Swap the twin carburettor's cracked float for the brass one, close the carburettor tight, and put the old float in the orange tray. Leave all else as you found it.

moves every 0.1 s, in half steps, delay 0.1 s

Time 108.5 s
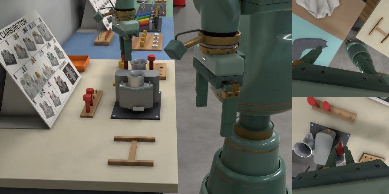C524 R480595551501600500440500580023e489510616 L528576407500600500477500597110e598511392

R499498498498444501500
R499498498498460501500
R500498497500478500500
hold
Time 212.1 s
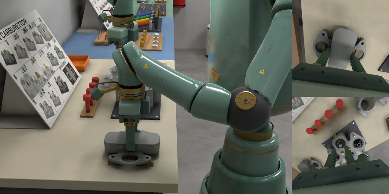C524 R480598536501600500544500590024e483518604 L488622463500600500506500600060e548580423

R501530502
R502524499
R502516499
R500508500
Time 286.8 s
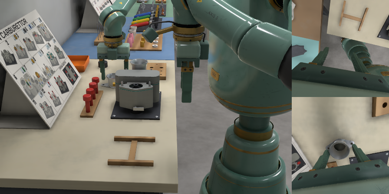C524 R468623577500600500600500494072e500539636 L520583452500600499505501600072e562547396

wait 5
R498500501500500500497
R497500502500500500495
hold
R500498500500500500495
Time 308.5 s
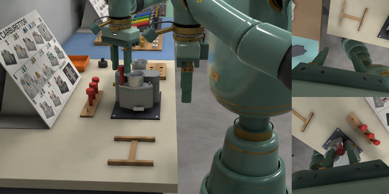C524 R478594521500600501415500553036e485554592 L520583452500600499505501600072e562547396

R501498502500404500500e495478506
R500498500500396500500e492466506
R500500500500394500500
R501500502500394500500
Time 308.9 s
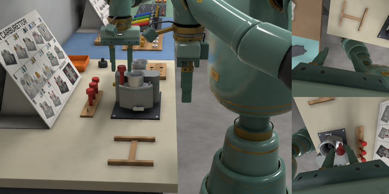C524 R478594521500600501402500480036e483547593 L520583452500600499505501600072e562547396

R501498502500394500500
R500498500500394500500
R500498500500394500500
R500498500500394500500
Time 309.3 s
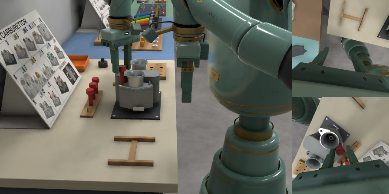C524 R478594521499600500455500411036e482540594 L520583452500600499505501600072e562547396

R500498500500394500500
R500500500500394500500
R500500500500394500500
R501498502500394500500
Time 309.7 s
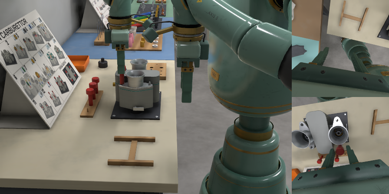C524 R478594521499600500524500403036e481533593 L520583452500600499505501600072e562547396

R501498502500394500500
R503498500500394500500
R502498499500394500500
R500498500500394500500
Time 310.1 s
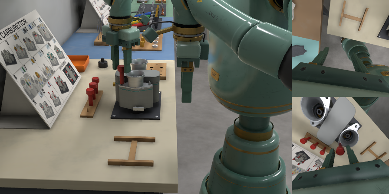C524 R479594521499600500587500450036e481527593 L520583452500600499505501600072e562547396

R500498500502394499500
R501498502502394499500
R500498500499394498500
R500500500499394498500
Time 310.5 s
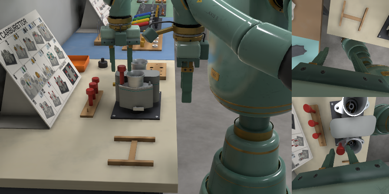C524 R479594521500600500596500528036e481522592 L520583452500600499505501600072e562547396

R501500502500394500500
R500498500500394500500
R500498500500394500500
R501498502500394500500
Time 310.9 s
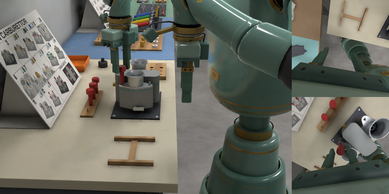C524 R478594522500600500537500593036e481518591 L520583452500600499505501600072e562547396

R501498502500394500500
R501500502500394500500
R502500499500394500500
R502500499500394500500
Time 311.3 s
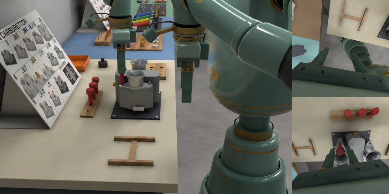C524 R478594522500600500459500591036e482514590 L520583452500600499505501600072e562547396

R500498500500396500500
R500500500500416500500
R500498500500440500500
R502498499500468500500
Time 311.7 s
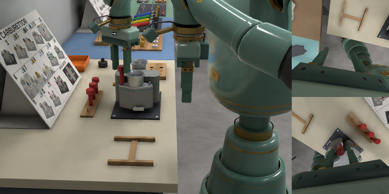C524 R478594521500600500418500558036e482512589 L520583452500600499505501600072e562547396

hold
R501500502
R501500502500500500493
hold
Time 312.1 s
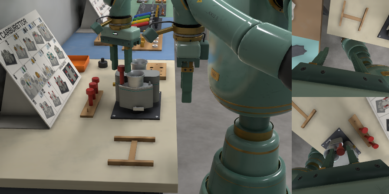C524 R478594521500600500416500554029e482512589 L520583452500600499505501600072e562547396

R500500500500500500493
hold
R500500500500500500493
hold
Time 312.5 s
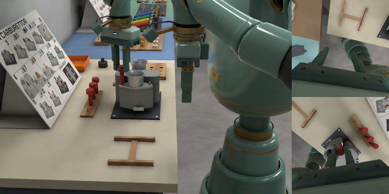C524 R478594521500600500416500554023e482512589 L520583452500600499505501600072e562547396

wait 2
R501500502500522500500
R501500502500548500500
R501500502500576500500
R501500502500596500500
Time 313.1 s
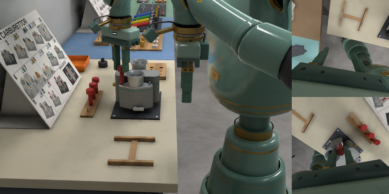C524 R478594522500600500438500579023e482513589 L520583452500600499505501600072e562547396

R501500502500604500500e496520505
R501500502500606500500
R503500500500606500500
R502500499500606500500
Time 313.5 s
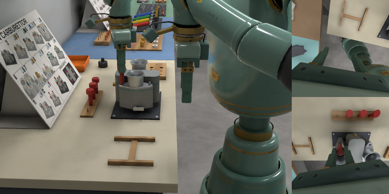C524 R478594522500600500503500600023e481517590 L520583452500600499506501600072e562547396

R502500499500606500500
R502500499499608498500
R502500499499608498500
R502500499500606500500
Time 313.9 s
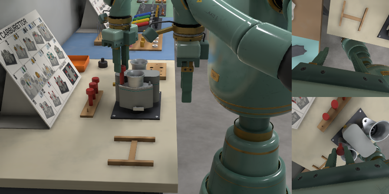C524 R479594522500600500575500567023e481520592 L520583452500600499506501600072e562547396

R502500499500606500500
R502500499500606500500
R500500497500606500500
R499500498498606501500
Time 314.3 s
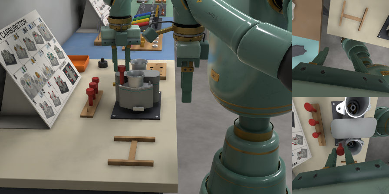C524 R479594522500600500598500483023e481524592 L520583452500600499506501600072e562547396

R499500498498606501500
R499500498498606501500e502532506
R499500498498608501500
R499500498498608501500
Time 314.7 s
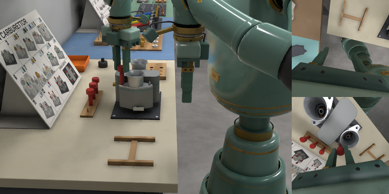C524 R479594522500600500556500417023e481530593 L520583452500600499505501600072e562547396

R499500498500606500500
R499500498500606500500
R499500498498606501500
R499500498498606501500
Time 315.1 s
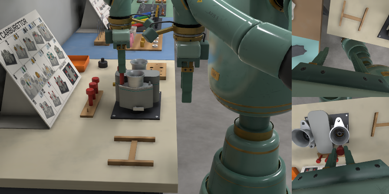C524 R479594521500600500489500401023e481536594 L520583452500600499505501600072e562547396

R500500500500606500500
R500500500500606500500
R500500500500606500500
R500500500500608500500
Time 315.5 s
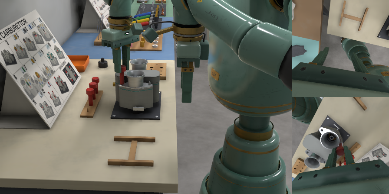C524 R479594521500600501415500448023e482542593 L520583452500600499505501600072e562547396

R500500500500608500500
R500500500498606501500
R500500500498606501500
R501498502500602500500
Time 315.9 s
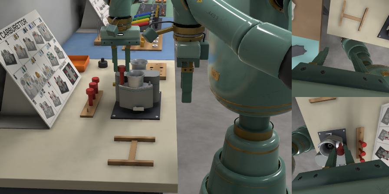C524 R478594521500600501401500516023e484548593 L520583452500600499505501600072e562547396

R501498502500584500500e508532497
R500498500498560501500e512542493
R500498500497532500500
hold
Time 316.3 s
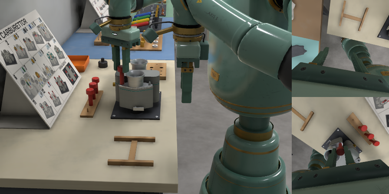C524 R478594522500600501425499566023e485555592 L520583452500600499506501600072e562547396

hold
hold
hold
R501500502500500500514
R501500502500500500513
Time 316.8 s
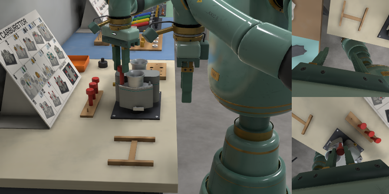C524 R478594522500600500426500567023e486555592 L520583452500600499505501600072e562547396

hold
hold
R502498499500496500500
R502498499500478500500
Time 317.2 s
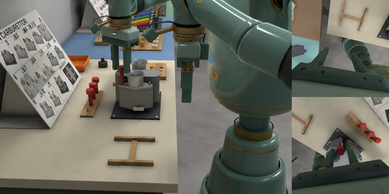C524 R478594522500600500425500566036e486555592 L520583452500600499505501600072e562547396

R500500500500454500500
R501500502500426500500
R501498502500404500500
R500498500500396500500
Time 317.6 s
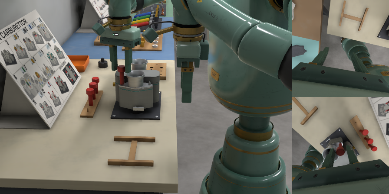C524 R478594522500600500405500530036e484551593 L520583452500600499506501600072e562547396

R500498500500394500500e489458506
R501498502500394500500
R501498502500394500500
R500500500500394500500
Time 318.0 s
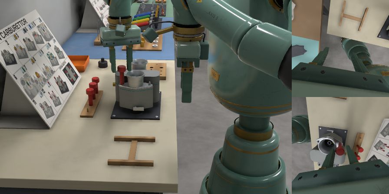C524 R478594521500600500412500452036e482542594 L520583452500600499505501600072e562547396

R500500500500394500500
R500498500500394500500
R500498500500394500500
R500498500500394500500
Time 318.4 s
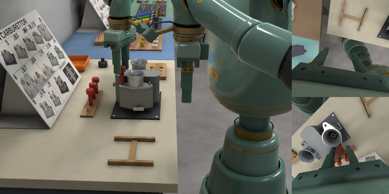C524 R478594521499600500474500403036e481536594 L520583452500600499505501600072e562547396

R502498499499394498500
R503498500499394498500
R501500502500394500500
R500500500500394500500
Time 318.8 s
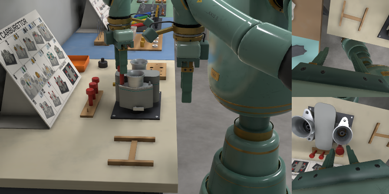C524 R479594521500600500560500420036e481530593 L520583452500600499505501600072e562547396

R500498500500394500500
R500498500498394501500
R501498502500394500500
R501500502500394500500
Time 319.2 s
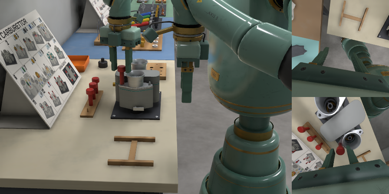C524 R479595521500600500598500478036e481524592 L520583452500600499505501600072e562547396

R500500500500394500500
R502498499500394500500
R503498500500394500500
R501498502500394500500
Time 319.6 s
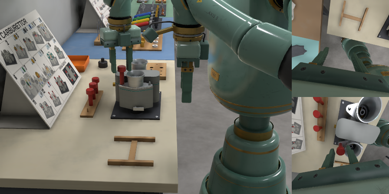C524 R479594521500600500584500555036e481520591 L520583452500600499505501600072e562547396

R501498502500394500500
R500498500500394500500e501490494
R500500500502394499500
R500500500502394499500
